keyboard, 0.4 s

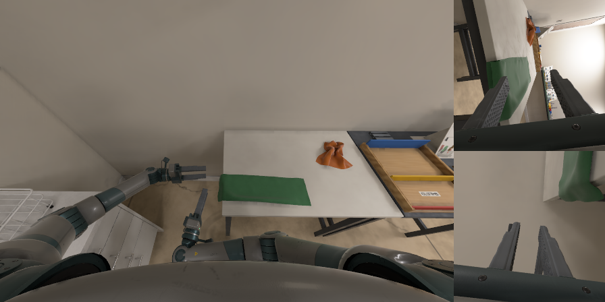R -105 700 287, 21 2 98, -9 100 0, 32. L -120 698 400, 99 10 13, 11 -99 -1, 70. Base. Head 0 52. Camera 777, 0 79 61, 100 0 0

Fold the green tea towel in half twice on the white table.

R> f37 L> f36
